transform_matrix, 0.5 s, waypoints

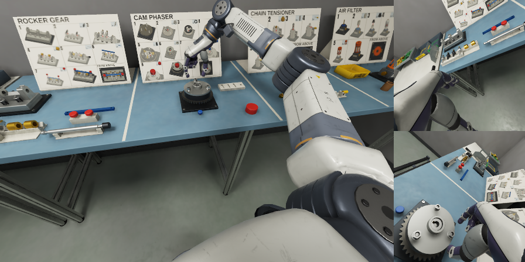R 644 -341 102, 2 2 -100, 32 95 2, 33, tips 15 12 124, 16 78 125, 6 43 75, -10 40 66, -21 39 60. L 400 400 164, 0 0 -100, -100 0 0, 96, tips 15 12 123, 21 -106 124, 4 -106 125, -13 -107 122, -28 -104 102. Base. Head -31 46. Camera 119 -41 383, 60 -35 -72, -51 -86 0
right matrix: -0.946 0.323 0.016 0.644 0.323 0.946 0.018 -0.341 -0.010 0.022 -1.000 0.102; gripper: 0.033; thumb: 0.015 0.012 0.124; index: 0.016 0.078 0.125; middle: 0.006 0.043 0.075; ring: -0.010 0.040 0.066; little: -0.021 0.039 0.060
left matrix: 0.001 -1.000 -0.001 0.400 -1.000 -0.001 0.000 0.400 0.000 0.001 -1.000 0.164; gripper: 0.096; thumb: 0.015 0.012 0.123; index: 0.021 -0.106 0.124; middle: 0.004 -0.106 0.125; ring: -0.013 -0.107 0.122; little: -0.028 -0.104 0.102
base: 0.000 0.000 0.000
head: -0.532 0.801

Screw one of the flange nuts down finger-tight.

right matrix: -0.933 0.361 0.007 0.642 0.361 0.933 -0.001 -0.341 -0.007 0.001 -1.000 0.114; gripper: 0.018; thumb: 0.015 0.023 0.124; index: 0.016 0.064 0.125; middle: 0.006 0.043 0.074; ring: -0.010 0.040 0.065; little: -0.021 0.039 0.058
left matrix: 0.001 -1.000 -0.001 0.400 -1.000 -0.001 -0.001 0.400 0.001 0.001 -1.000 0.164
